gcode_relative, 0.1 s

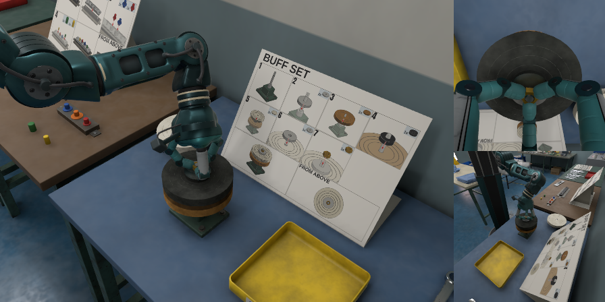R 541 77 140, 0 1 -100, 5 100 1, 12, tips 0 -15 135, 13 7 135, -12 7 135. Base. Camera 384 -525 726, 26 71 -65, 94 -33 2

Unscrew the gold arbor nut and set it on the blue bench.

G91 G1 X0.0 Y0.0 Z0.0 A-0.1 B0.1 C12.0 S0.0
